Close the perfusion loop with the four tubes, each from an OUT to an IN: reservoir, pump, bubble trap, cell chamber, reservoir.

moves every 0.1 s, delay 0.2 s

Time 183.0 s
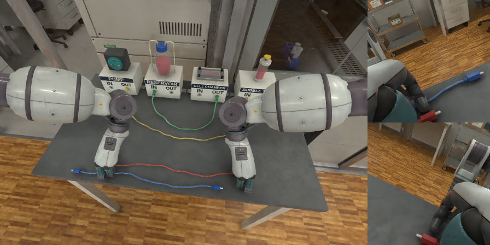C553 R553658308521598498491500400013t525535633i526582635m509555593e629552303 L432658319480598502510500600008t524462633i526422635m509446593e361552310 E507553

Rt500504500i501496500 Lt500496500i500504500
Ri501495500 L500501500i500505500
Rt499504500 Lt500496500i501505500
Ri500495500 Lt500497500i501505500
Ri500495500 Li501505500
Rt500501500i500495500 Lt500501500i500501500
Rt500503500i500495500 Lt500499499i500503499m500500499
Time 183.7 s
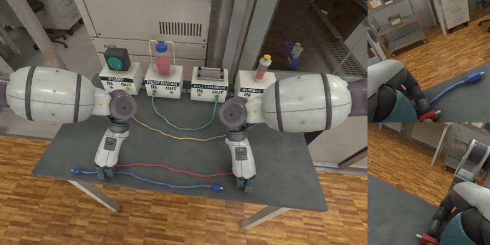C553 R553658308521598498491500400006t524539633i527577635m509555593e629552303 L432658319480598501510500600002t525458633i527426636m509446593e361552310 E507553

Rt500504500i500495500 Lt500497499i500504498m500501496
Rt500499500i500499500 L500501501
R500501500t500501499i500499499m500500499 Lt500497499m500500496
Rt501503498i501498498m500499496 Lt500497499m500500496
Lm500500496
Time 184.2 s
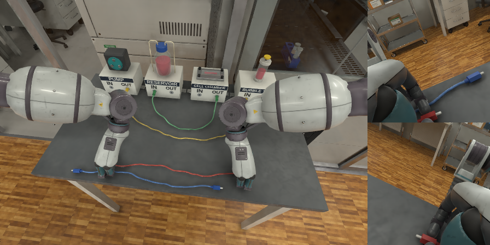C553 R553658308521598498491500400002t524541634i527571636m509555593e629552303 L432658319480598502510500600000t524458633i527428635m509446591e361552310 E507553

R500501501t501504499i501497499m500500496 Lm500500496
Rm500500496 Li500503499m500500496
R501501500m500500496
Rt500503499m500500496 Lm500499497
hold
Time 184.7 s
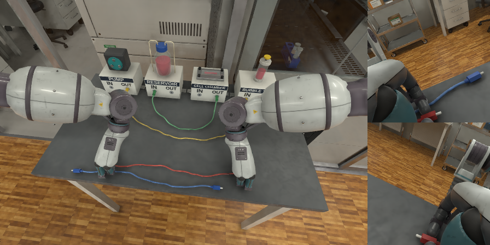C553 R553658309521598498491500400001t524541633i528571635m509554587e629552303 L432658319480598502510500600000t524457633i527429635m509446584e361552310 E507553

Rm500500497
hold
Rm500501498
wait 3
R500501500
hold
hold
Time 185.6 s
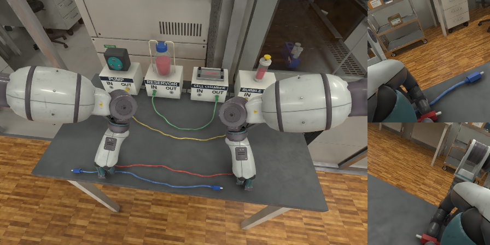C553 R553658308521598498491500400001t524541633i528571635m509555581e629552303 L432658319480598502510500600000t524457633i527429635m509445581e361552310 E507553

hold
Lm500500501
Rm500500502 Lm500500502
R500500500t501503499m500500503 L500500500m500500504
R500499500m500499504 L500499500
R499498501 L501498500m500500503
R499497501i500496498m500500502 L501497501t501496499i501504499
R499496500 L501495500i501504498
R499494500t500504499i500496499 L501494500t501495498i501505498m500500499
R498493500m500500499 L502493499t501495498i501506497
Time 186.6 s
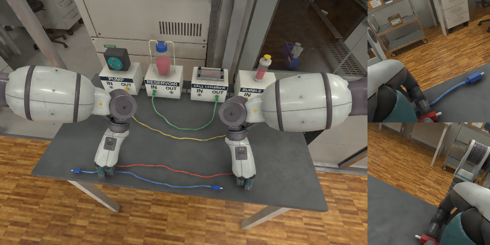C553 R553657308521598498491500400000t525542633i528570635m509554586e629552303 L433657319480598502510500600000t524457633i527429635m509445586e361551310 E507553

R498493501t500505499i501495498 L502493499t500494498m500500498
R498493501t500506498i501494497m500500498 L502493499t500493497i501507496m500500498
R498493501m500500497 L502493500m500500498
R498494500t500504498i501495497m500500496 L502495500t501493497i502508496m500500498
R499496500m500500496 L501496500
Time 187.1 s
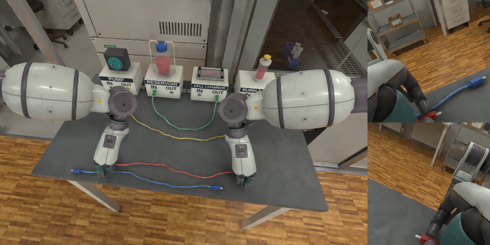C553 R552654309521598499491500400000t525543633i527570636m509555585e629550303 L433654318480598502510500600000t524456633i527430636m509445584e361550310 E507553

Rm500501497 Lt501492496i502509495m500500498
Rm500501498
Lt501491496i501510494m500499498
hold
hold
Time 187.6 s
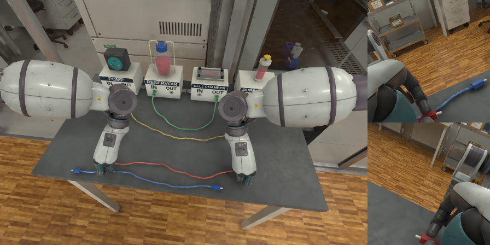C553 R552652309521598498491500400000t525543633i527570636m509555580e630549303 L434652318480598502510500600000t525455633i528430636m509445581e361549310 E507553

hold
hold
R500499500500499500500 L501500500
R501499501 L503499501500501500500
R503498503500497500500 L506498503501503499500
R505497505500496500500 L509497504501504499500
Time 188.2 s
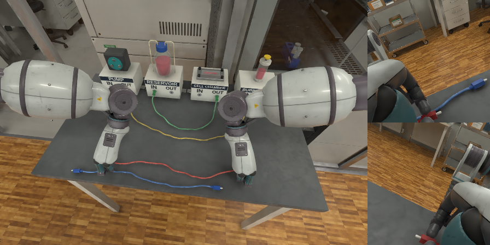C553 R552652309521598499492500400000t525543633i527570636m509556579e629549303 L434652318480598502510500600000t525455633i527430636m509444580e361550310 E507553

R506496507500494500500 L513496506501505498500
R507495509500494500500 L516496507501507498500
R508495510501492500500 L518495509502508497500
R509495511501491500500 L519495510502509497500
R509495511500490500500 L520495510502510497500e516495514
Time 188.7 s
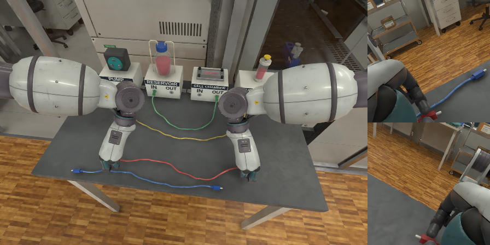C553 R555650312520598500500500400000t524543633i527570636m509556579e629548303 L440650321483598505519498598000t525455633i527430636m509444580e364549314 E507553

R508495511500491500500 L520496510502510497500
R508495511501491500500 L519496511503510497500
R509496511501490500500 L518497510503510497500
R509495511501490500500 L519496509502510497500
R508495511500490500500 L518496509502510497500
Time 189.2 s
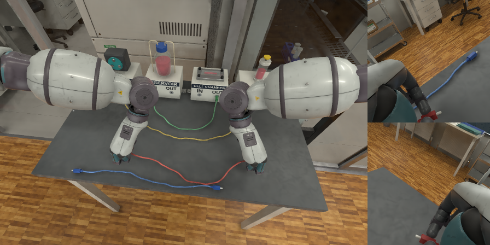C553 R559648318519598505517501402000t524543633i527570636m509556579e629545304 L450648327489599512535493593000t525455633i527430636m509444580e372548320 E507553

R508496511500490500500 L518497510502510497500
R508497511501490500500 L517497510503510497500
R509497511501491500500 L517497510503510497500
R509497511501491500500e499492501 L517497510502510497500
R508497511501490500500 L516498510502510497500
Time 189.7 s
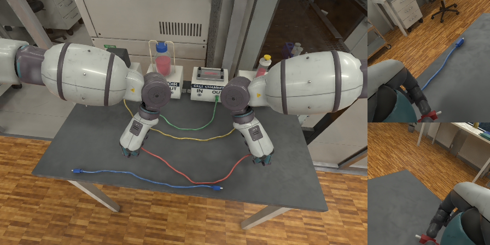C553 R563646324517598509534502406000t524543633i527570636m509556579e629542304 L460647332497599517551487585000t525455633i527430636m509444580e379548325 E507553

R507498511500490500500 L516498510502510496500e512495508
R507498510500490500500 L516498510503510496500
R508498510501490501500 L516497511503510497500
R508498510501490501500 L515498510502510497500
R507499510501491500500 L515498510502510497500
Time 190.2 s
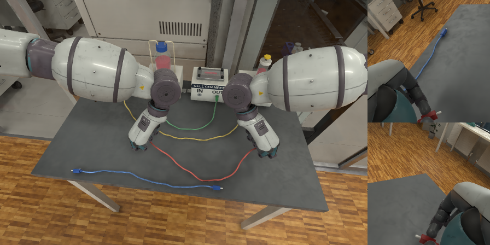C553 R567645329515598511550503414000t524543633i527570636m509556579e628539304 L468645337506598520564481574000t525455633i527430636m509444580e385545329 E507553

R507499511501491500500 L514499510502510497500
R506499511501490500500 L514499511503510496500
R507499510500490500500 L514499510503510496500
R507499510500490500500t500505499i501494497m500500499 L514499510503510497500
R508498510501490500500t500504499 L514499510502510497500
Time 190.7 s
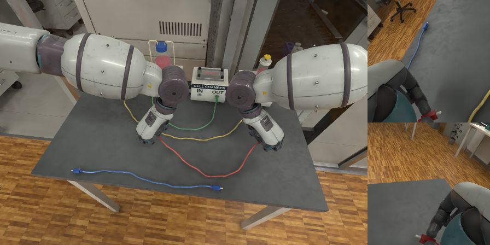C553 R570644334512598515563504422000t524543633i527570636m509556579e630537303 L476645342514597521574475563000t525455633i527430636m509444580e390545332 E507553

R508499511501490500500 L514500511502510497500
R507499511501490501500e501493498 L514500511502510497500
R507500511501491501500 L514500511503510497500
R507499512501491500500t500505498 L514499512503510497500t500491497i502511494m500500499
R507500512501490500500t500504499 L514500512502510497500
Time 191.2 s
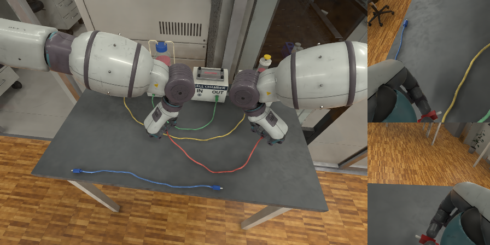C553 R574644341508598517576505436000t524543633i527569636m509556578e630535302 L484644348524595521583469546000t525455633i527430636m509444580e394545334 E507553

R507499513501490500500 L514500513502510496500
R508499513501490500500 L514500513503510496500
R508499513500490500500 L514500513503510497500
R508499514501490501500 L515499514503510497500e508496504
R508500515501491501500 L516499515502510497500
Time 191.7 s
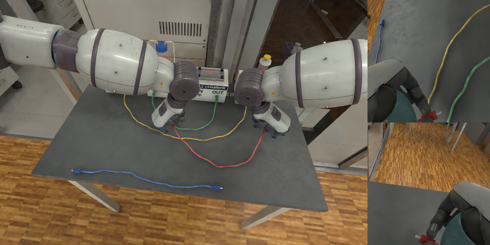C553 R578644347504598519586506450000t524542634i527569636m509556578e632532301 L492644355533592520588462529000t524455633i527430636m509444579e397544335 E507553

R509500514501491501500t500505498 L516499515502510497500
R509499515501490500500 L516499516502510496500
R508499516501490500500 L516500517503510496500
R508500516501491500500e501494498 L515501517503509497500
R508500517501491501500 L515501518502509497500
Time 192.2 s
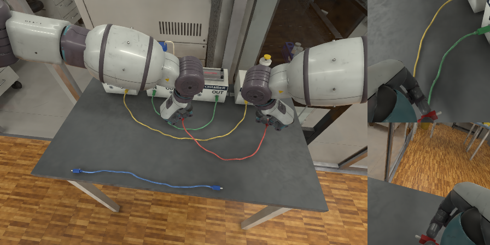C553 R582643355500598520594507466000t524543634i527569636m509556578e634531299 L500644362541590517589457512000t524455633i527430636m509444579e401543337 E507553

R509500517501491501500i501494496e506504494 L515500518502509497500
R509500516500492500500t500506498i501493496e510513492 L514500517502509497500
R508501515501493500500t501507497i502492495 L514500516502508497500
R507500515501493500500i501493496 L513500516502506497500
R506500513501494500500t500505498i501494496 L510500513502505498500
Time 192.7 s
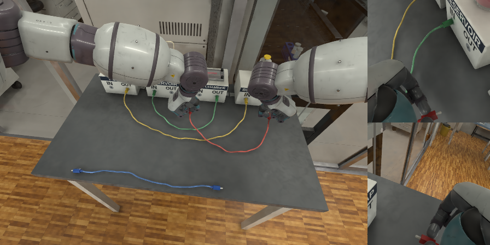C553 R586643363496598520598508480000t524543634i527569636m509556578e636531297 L508644371548587512588452496000t524455633i527430636m509444579e405544339 E507553

R504500510501496500500t500504499i501495497 L507500510502504499500
R503500507501498501500 L505500507501503499500
R502500504500499501500 L503500504
R502500501500499500500t500504498 L501501502
R500500500
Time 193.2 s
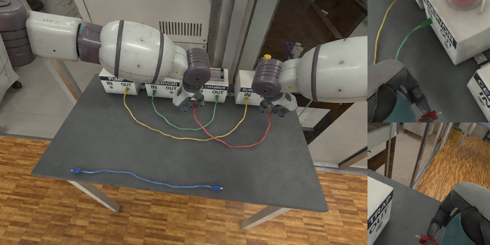C553 R588643369494598520599509488000t524543634i527569636m509556578e637532296 L513644376551586510586450489000t524455633i527430636m509444579e408545340 E507553

hold
hold
R500500501 L500500501
R500501502 L501500502
R500502503 L502501504
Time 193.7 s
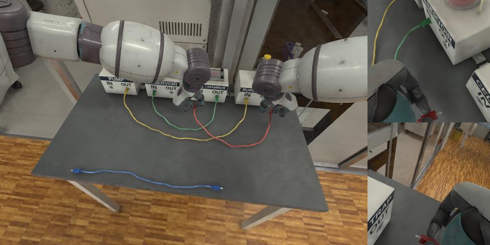C553 R589643369494598520599508488000t524543633i527569636m509556578e637532296 L513644377551585510586450489000t524455633i527430636m509444579e408545340 E507553

R500503505 L502502505
R500503507 L503503507501499500500e505499501
R500504509501500500500 L503503509
R501504510 L504504511501499500500
R501506510 L504506511501499500500
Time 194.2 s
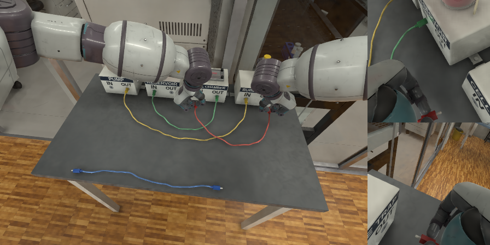C553 R589645371494598520599508488000t524543633i527569636m509556578e636533297 L514645379551585511586450489000t524455633i527430636m509444579e409545340 E507553

R500505511501500500500 L505505512
R500504512 L504503512501499499500
R501505511 L504503512501499499500
R501504512 L504503512
R501504511501500500500 L504503511501499500500
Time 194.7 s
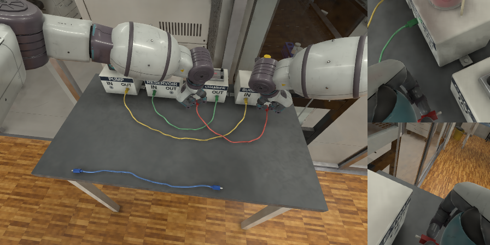C553 R589647377494597522599509488000t524543633i527569636m509556578e634535299 L516648385551585513586450490000t524455633i527430636m509444579e413547341 E507553

R501503511 L502503511
R501502509 L501502509
R500501507 L501501507
R500500505 L501501504
L501500503
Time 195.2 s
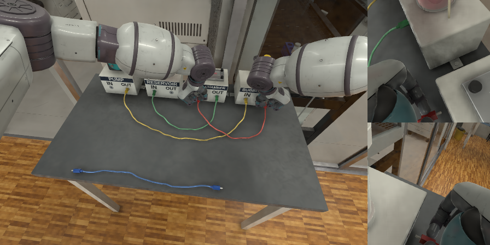C553 R589649382494597522599509488000t524543633i527569636m509556578e631536302 L517649391551585514586450490000t524455633i527430636m509444579e415549342 E507553

hold
R501500500
hold
hold
hold
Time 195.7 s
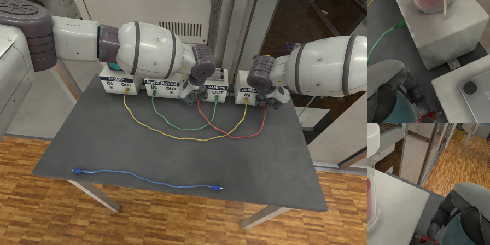C553 R590649383494597522599509488000t524543633i527569636m509556578e631537302 L518649392551585514586450490000t524455633i527430636m509444579e416549342 E507553

L500501501
L501502501501500500500
L501502501
L501501501
L500500502
hold
L500500501t500492497i503512493
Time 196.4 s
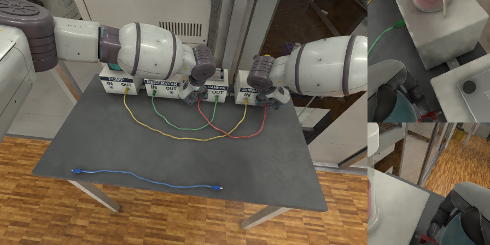C553 R590649383494597522599509488000t524543633i527569636m509556578e631537302 L518650392551585515586450490000t524455633i527430636m509444579e417549342 E507553

hold
L501500502
hold
L500500502
hold
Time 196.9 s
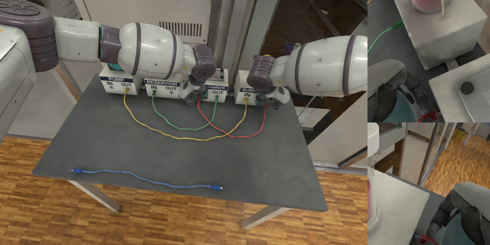C553 R590649383494597522599509488000t524543633i527569636m509556578e631537302 L518650393551585515586450490000t524456633i529430636m509444579e417549342 E507553

L500500502
hold
L500500500
hold
hold
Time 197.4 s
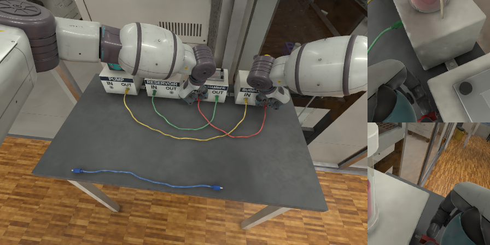C553 R590649383494597522599509488000t524543633i527569636m509556578e631537302 L518650394551585515586450490000t523455633i529430636m509444579e417549342 E507553

hold
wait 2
L500500499
Lt502492496i500511493
L499499498
L499499498
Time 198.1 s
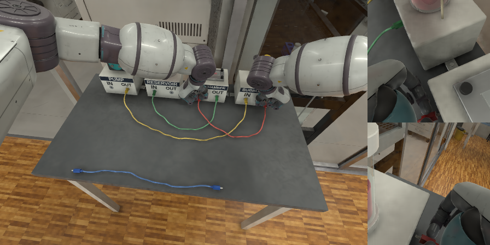C553 R590649383494597522599509488000t524543633i527569636m509556578e631537302 L518650393551585515586450490000t523455633i529430636m509444579e417549342 E507553

L499499498
hold
L499500499
hold
hold
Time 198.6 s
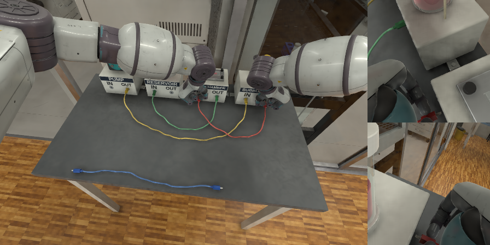C553 R590649383494597522599509488000t524543633i527569636m509556578e631537302 L518649392551585515586450490000t524456633i527430636m509444579e416549342 E507553

hold
L500500501499500500500
L500500501497500501500
L500499500496500501500
L501499500495500501500
L500499500495501500500
L500500501496501500500
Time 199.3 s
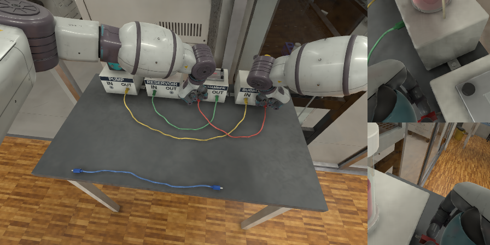C553 R590649383494597522599509488000t524543633i527569636m509556578e631537302 L517649392550585513586450491000t524456633i527430636m509444579e417549342 E507553

L500500501497500500500
hold
L500500501
hold
L500500501
